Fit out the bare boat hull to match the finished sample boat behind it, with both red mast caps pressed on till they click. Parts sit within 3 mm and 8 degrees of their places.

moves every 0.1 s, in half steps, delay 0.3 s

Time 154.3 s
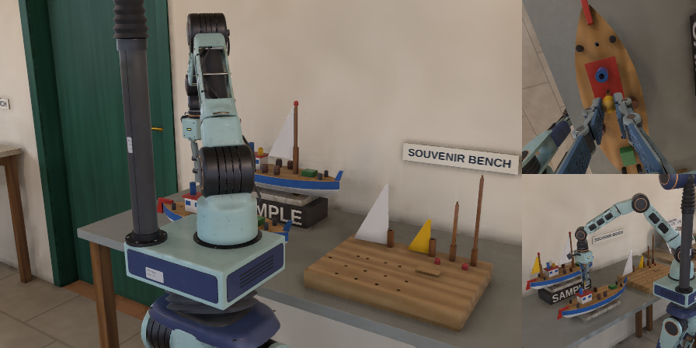C515 R450606654499600500557500582018e465498576

hold
hold
R500510500
R500520500
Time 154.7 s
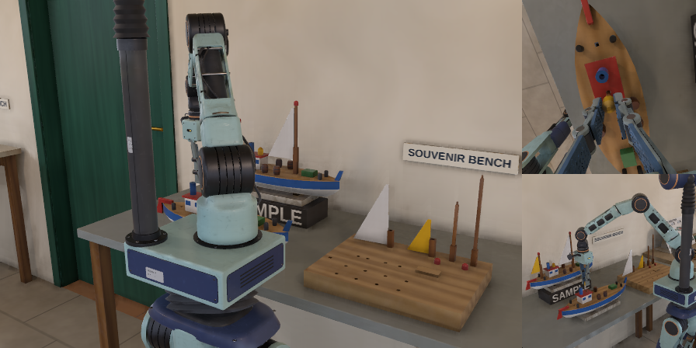C515 R450606653499600500557500582018e466498576

R498526500
R498524499
R500520498
R500514500
R500510500
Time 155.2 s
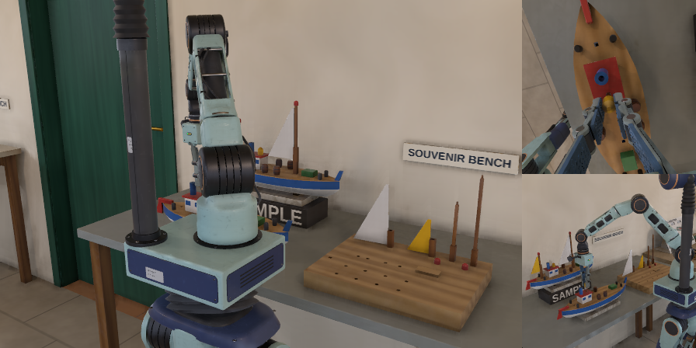C515 R449611654500600500557500582018e465499578

R500510500
R500510500
R500510500
R500516500
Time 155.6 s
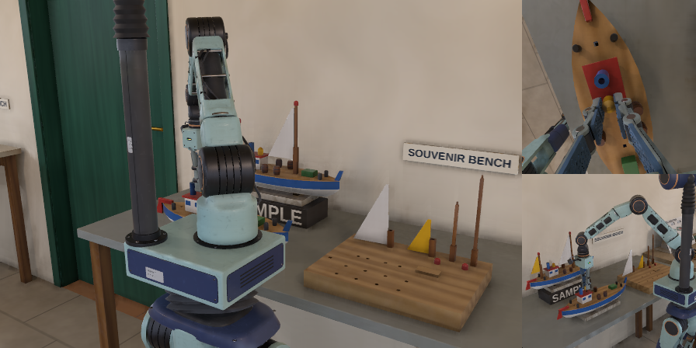C515 R449614653500600500557500582018e465500579

R500520500
R500514500
hold
hold
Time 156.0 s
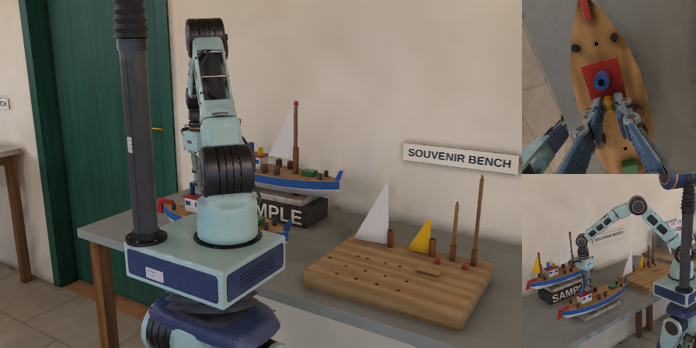C515 R449617653500600500557500582018e465501580

R500502500500502500516
hold
hold
R500500500
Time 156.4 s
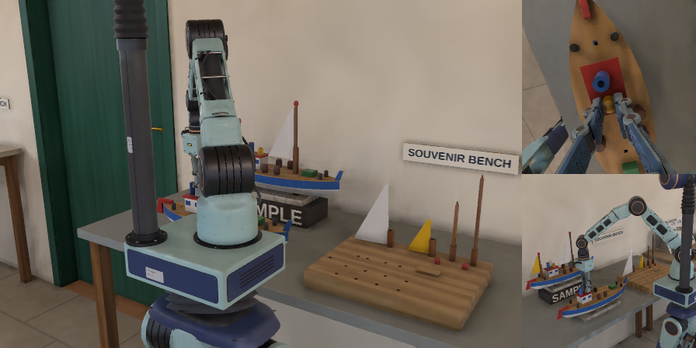C515 R449617653499600500557500582019e465501580

hold
hold
R500482502
R502464500
R513458493
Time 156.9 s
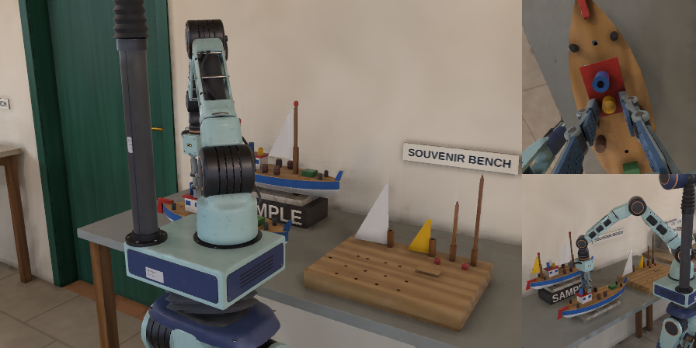C515 R449618653499600500558500581034e465501580

R527466483
R552472470
R576478458
R591482452
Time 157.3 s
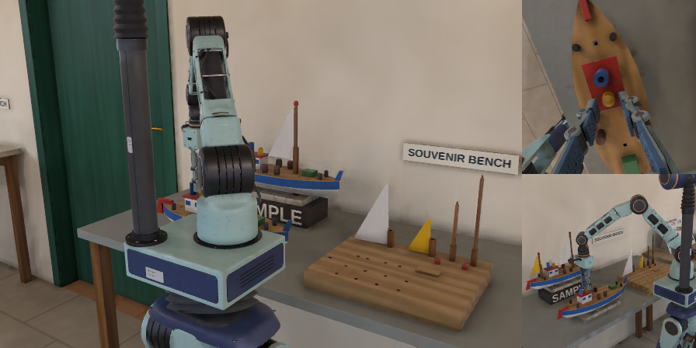C515 R451611652499600500558500582034e467497576

R597486451
R599488452
R602490454500500500503
R600490454
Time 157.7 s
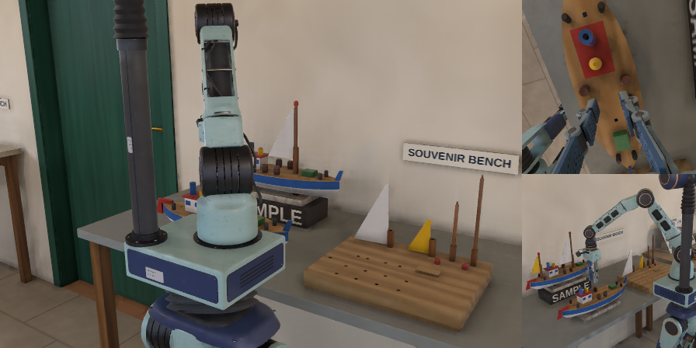C515 R468606643499600501558500581034e475490567

R600490456
R601490458498500499495
R601492458e519492479
R604492455e520494481
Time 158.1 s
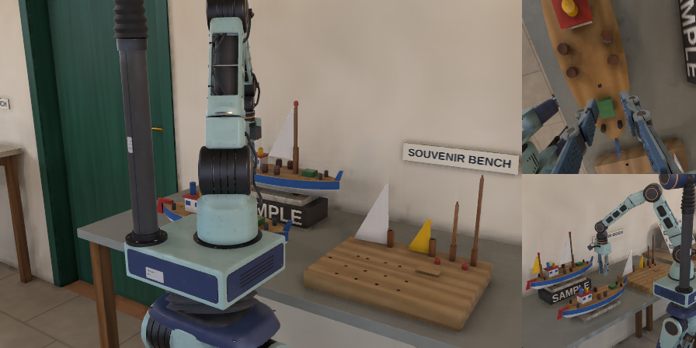C515 R490604633499600501558500582037e483486558

R602490456e524494482
R605490457e525496485
R605494457
R603494460
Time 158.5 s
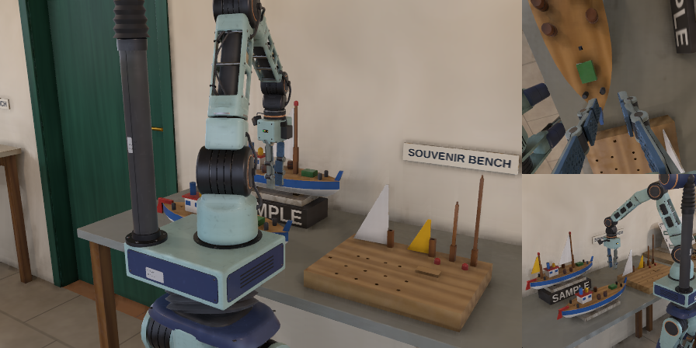C515 R512602624499600500558500582032e488484554

R604494461500500500503
R604492461
R601492460500500498495
R601490460
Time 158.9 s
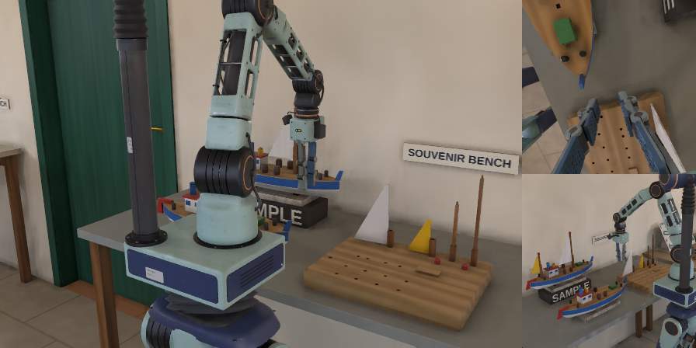C515 R535600615499600500558500582033e494485552

R602492462500500498493
R602492462
R602494462
R606494461
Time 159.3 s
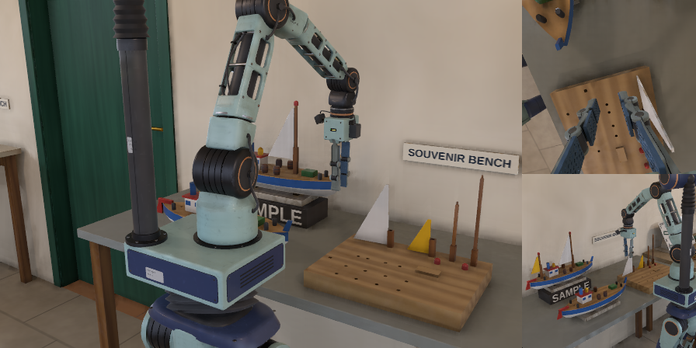C515 R557598606499600500558500582028e503487553

R606494461e552526512
R608494461e554530511
R602496462e557534506
R604496461e563538503
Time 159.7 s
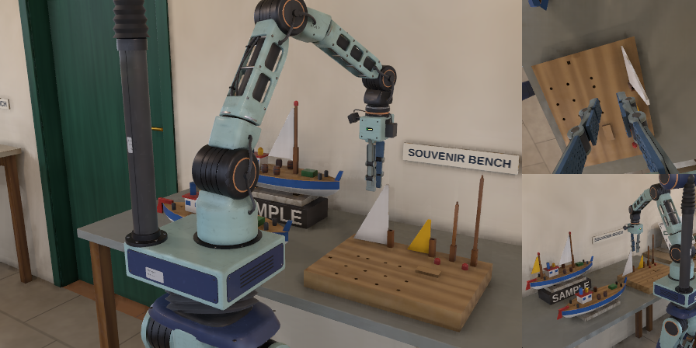C515 R580597597499600500558501582028e514492555

R602498462e564542500
R601498460e567548497
R603498460e571556495
R598500463
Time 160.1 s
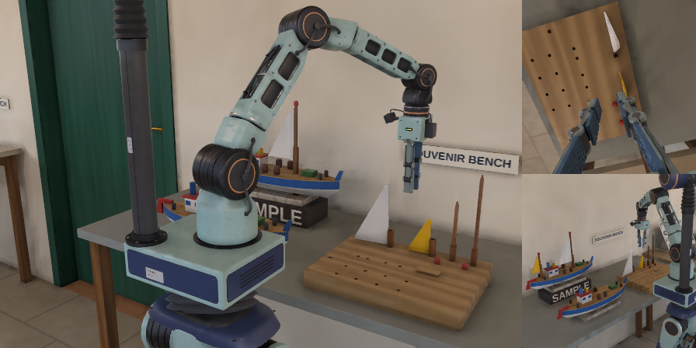C515 R602596589499600500558501582028e528500556

R591506467
R564514478
R538520488
R517514496
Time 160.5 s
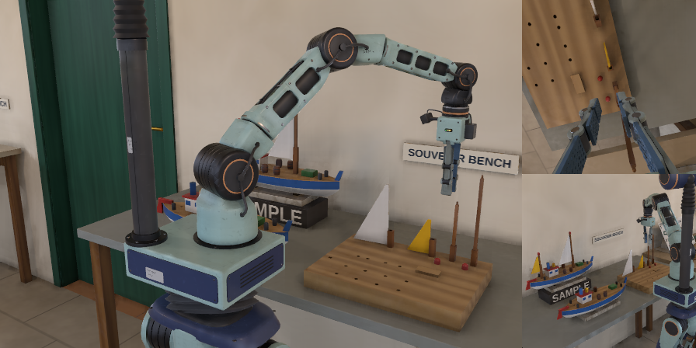C515 R623596581498600500558501582028e543514554

R506508499
hold
hold
hold
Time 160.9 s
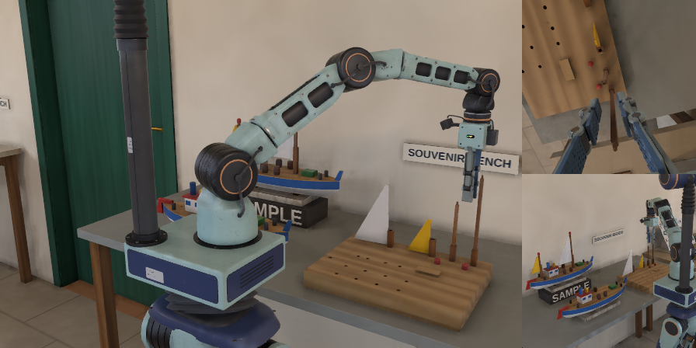C515 R631599578499600500558501582028e548519553

hold
R505512497
R512526491
R521540486500498502500
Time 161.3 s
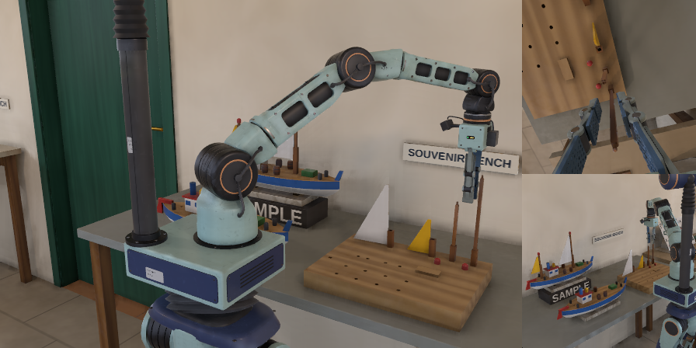C515 R631599578499600500558500582028e548519553

R523548484
R517544487
R511532493
R504516499
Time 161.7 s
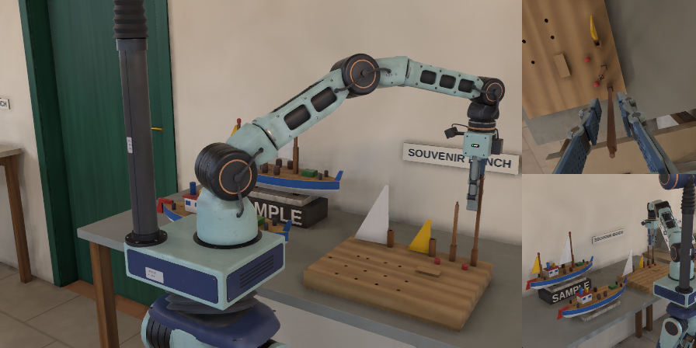C515 R635607575498600500557501582028e552525552

hold
R500500500
R500500500500500500472
hold
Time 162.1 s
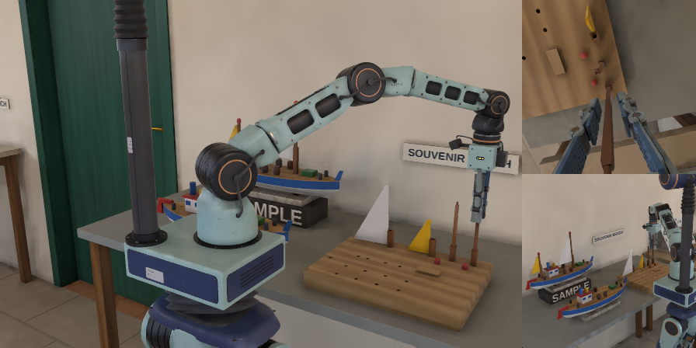C515 R636611575498600500557501582028e553527552

R500500500
hold
hold
hold
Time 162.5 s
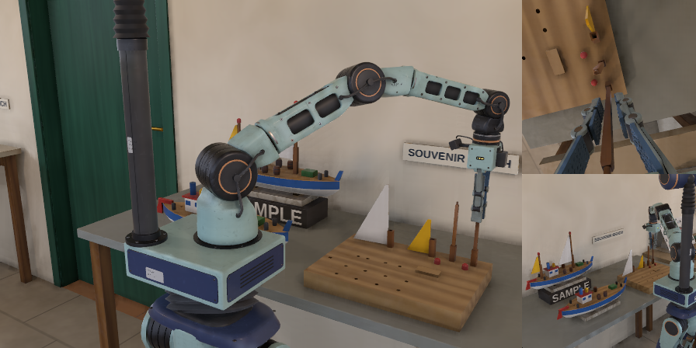C515 R636611575498600500557501582010e553527552

hold
hold
R500482498
R500462498
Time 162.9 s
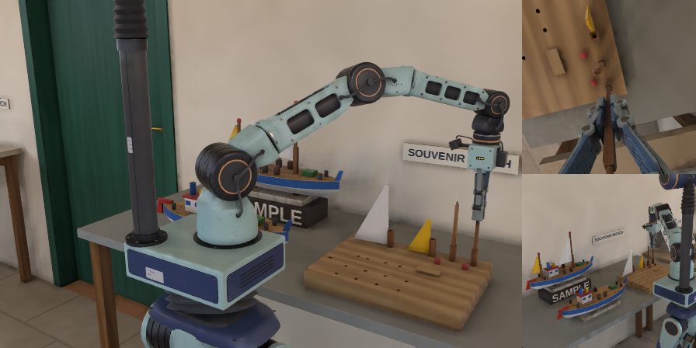C515 R636611575498600500557501582007e553527552

R495450497
R487450497
R462454495
R433458494
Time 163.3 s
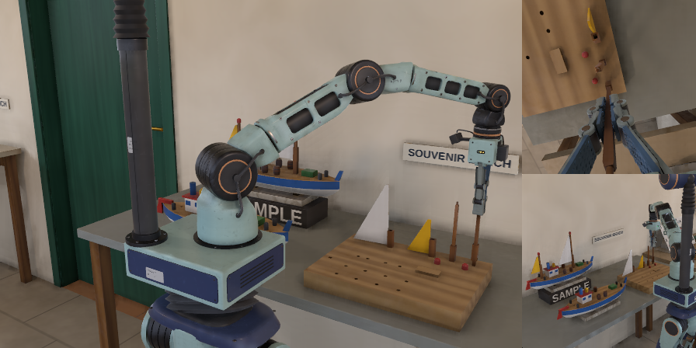C515 R636605574499600501557500582007e552524551

R406464497
R394470504e410410502
R392476513
R391478519
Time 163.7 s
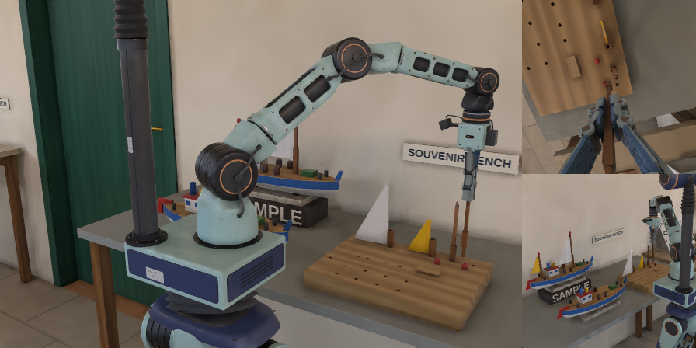C515 R623596573499600501557500582007e540508550

R391480525
R392482529
R391484534
R393484535
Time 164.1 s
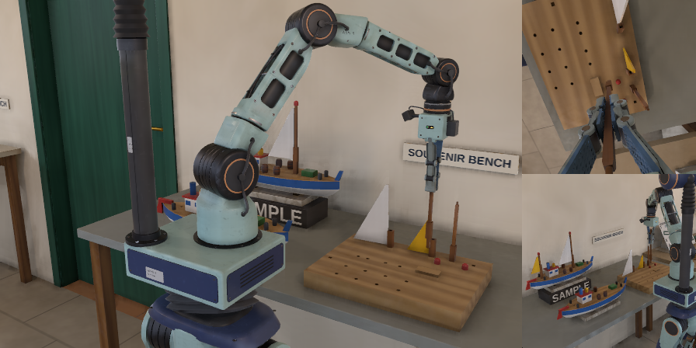C515 R599591577500600501557500582007e521493549

R398484536
R398484538
R397486542
R398486544
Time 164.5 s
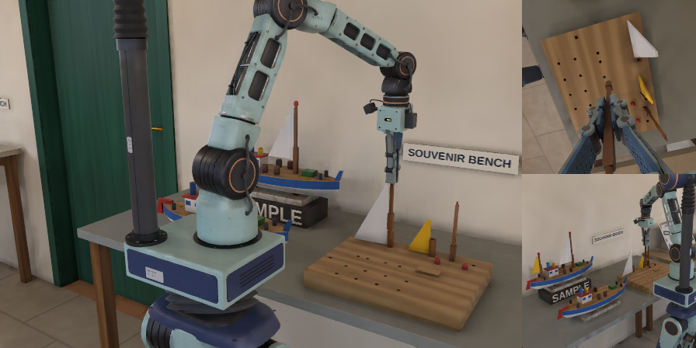C515 R576587584499600501557500582007e505484544

R398486546
R398488546
R399490548
R398490553
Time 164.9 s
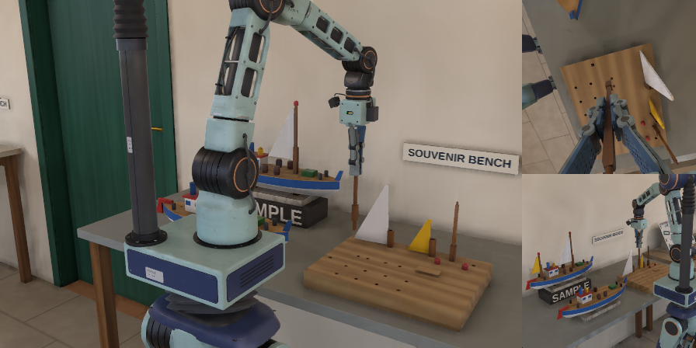C515 R554584594499600500557500582007e494480539

R402490552
R402488554
R402490554
R401490556
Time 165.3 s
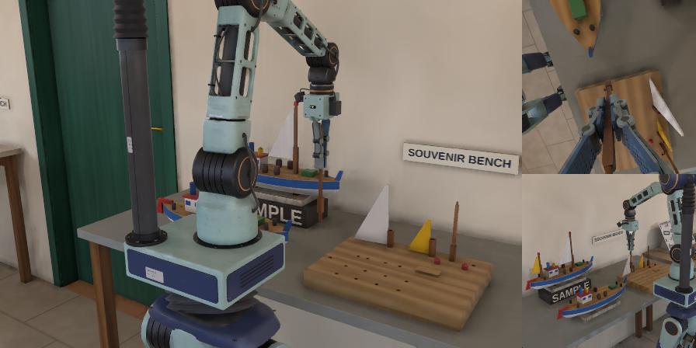C515 R532582605499600500557500582007e488479536

R400490554
R404490551
R402492552
R402494552
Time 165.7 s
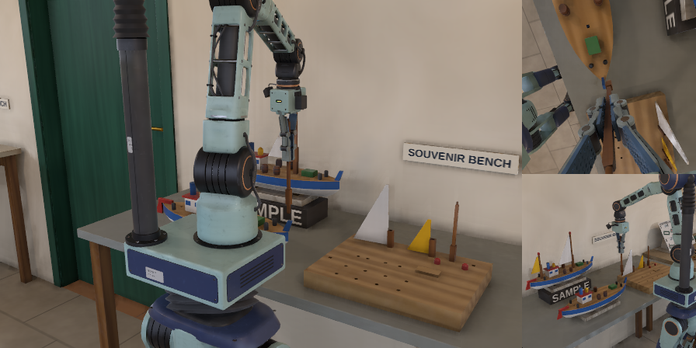C515 R510580617499600500557501582007e485479538

R407498548
R416502544
R442512531
R465518517
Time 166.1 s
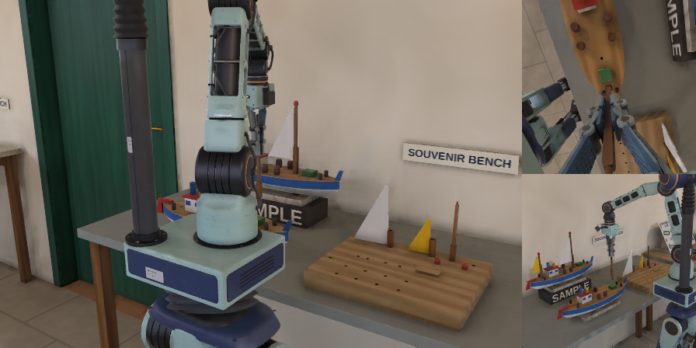C515 R489578628499600500557501582007e483481544

R485514506
R496506501
R500502500
hold
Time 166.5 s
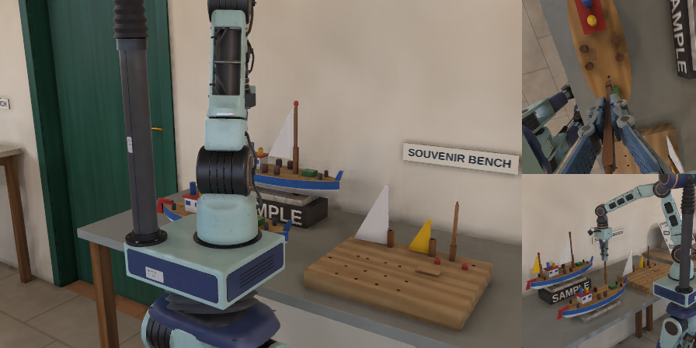C515 R480581632499600500557501582007e482482549

hold
hold
R500516500
R500532500
R500542500e493506514
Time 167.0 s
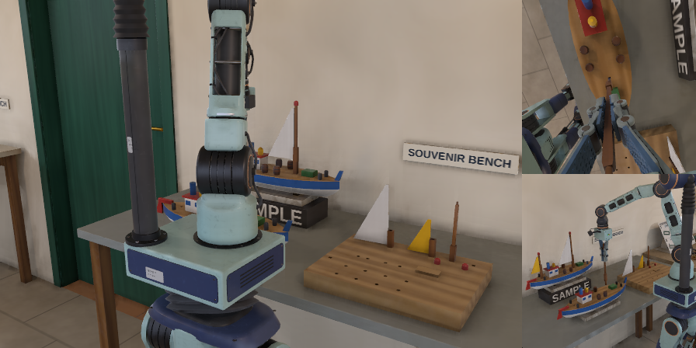C515 R480582632498600500557501582007e482482549

R502540500
R502526500
R502516500
R500510500
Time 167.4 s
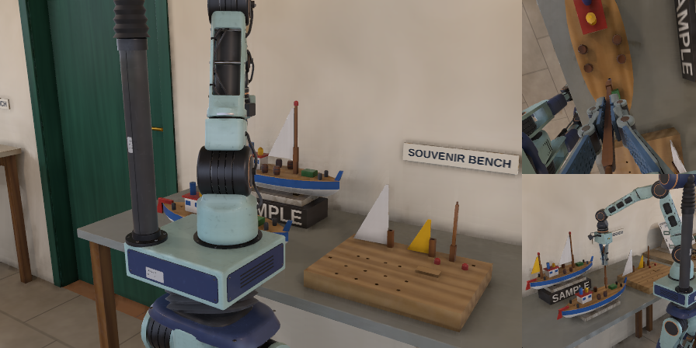C515 R480589632498600500557501582007e481483552

R500508500
R500508500
R502510500
hold
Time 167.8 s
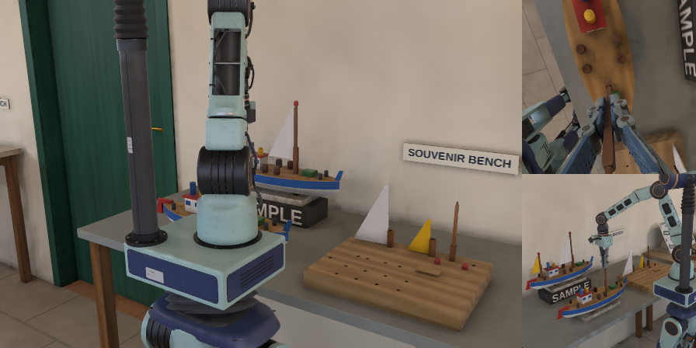C515 R480592632498600500557501582007e481483553

R500502500
hold
hold
R500510500
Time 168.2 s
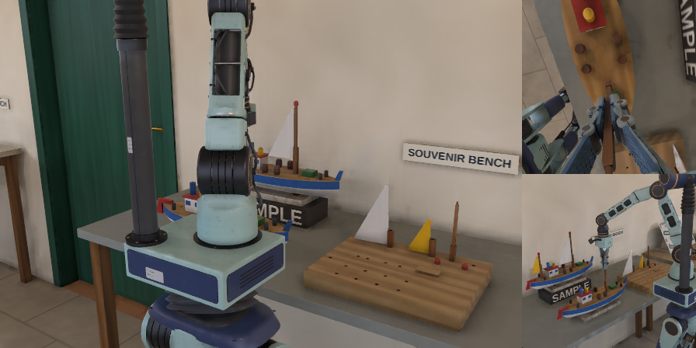C515 R480594632498600500557501582007e481484553

R500518500
R500522500
R500520500
R500518500
R500512500
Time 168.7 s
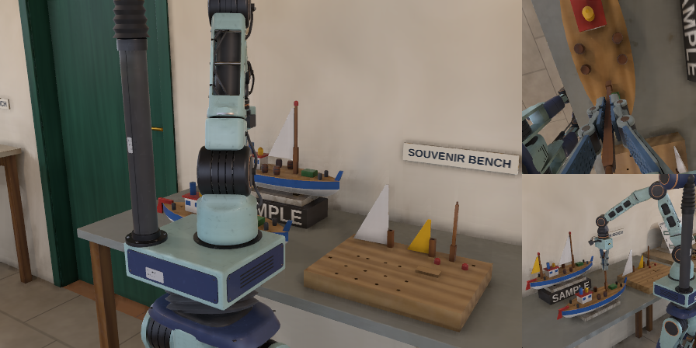C515 R480597632498600500557501582007e482484555

hold
R500502500
hold
hold
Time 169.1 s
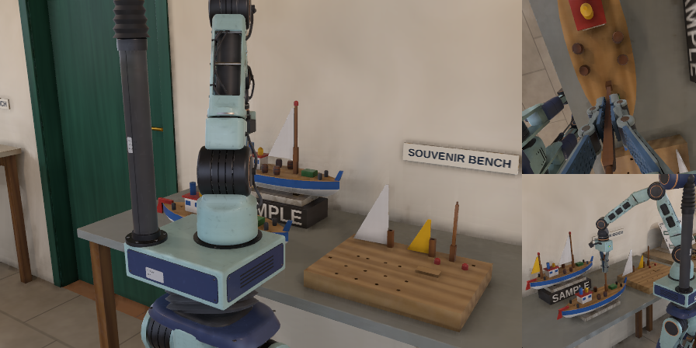C515 R480599632498600501557500582007e482485556

R500502500500500500515
hold
hold
hold
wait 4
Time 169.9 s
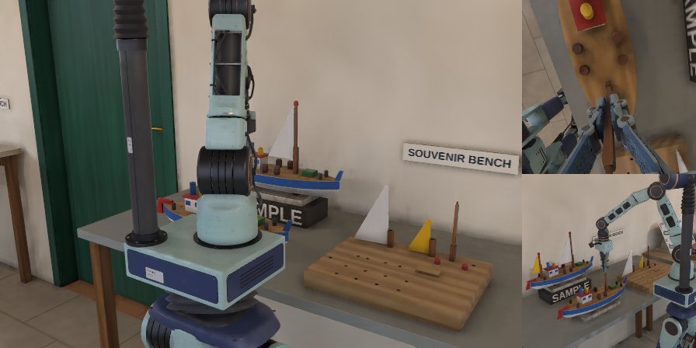C515 R480599632498600500557501582015e482485556

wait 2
R514494490
R533488477
R560488466
R579492463
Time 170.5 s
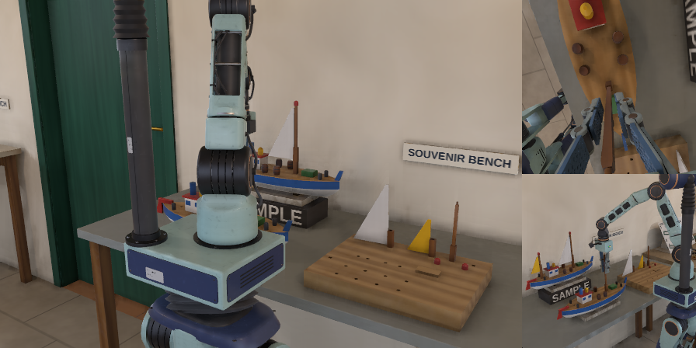C515 R481599632498600500557501582022e482484555

R594500462
R599506461500500498504
R601508460
R601508460
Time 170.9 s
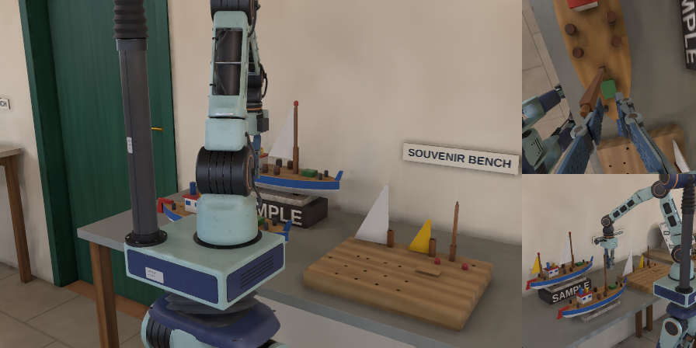C515 R495597625498600501557500582022e485482549

R602508462
R605510459
R606512461
R606512461
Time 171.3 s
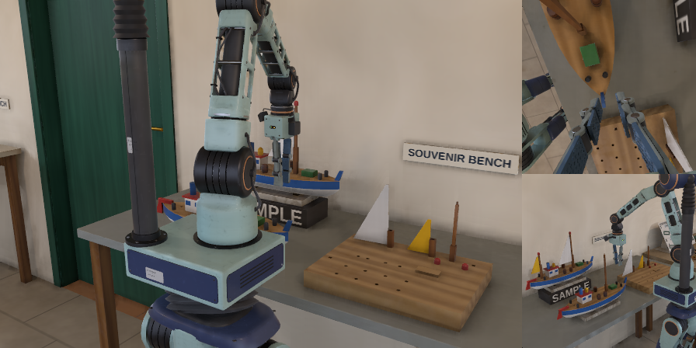C515 R517599616499600501557500582026e490482547

R606512463
R605512465
R605512465
R606512463500500498504
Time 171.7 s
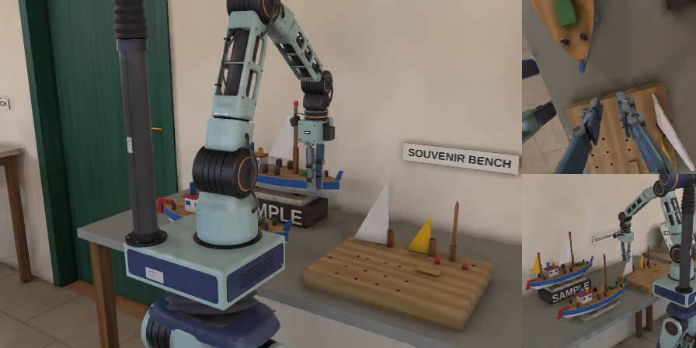C515 R540601607498600501557500582026e498484548

R603512466
R605514467e552526520
R604516470
R606514469
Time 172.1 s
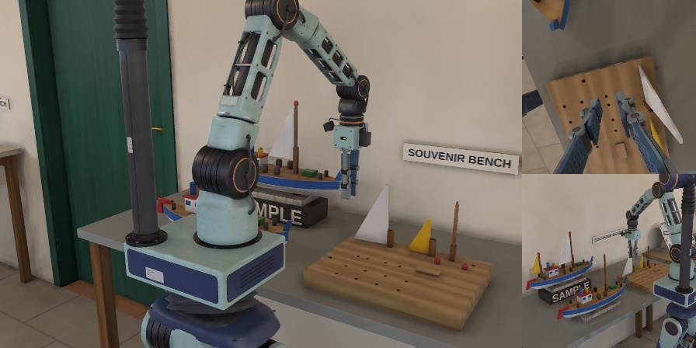C515 R563604600499600500557501582029e509488551

R606514469
R608518471
R607522475500502498503
R606524477500502498503
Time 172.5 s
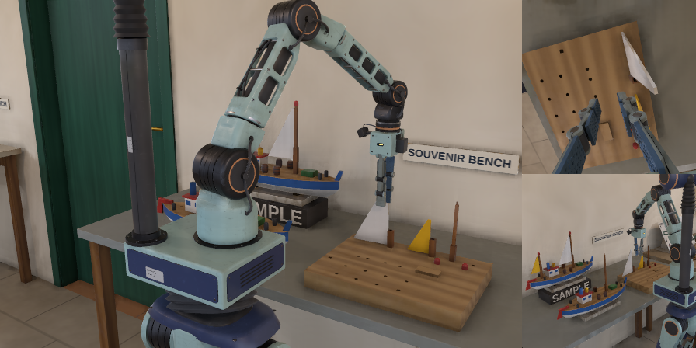C515 R586607593499600500557501582030e522495554

R601530483501500498503
R590536488501500498495
R558540494
R528540497
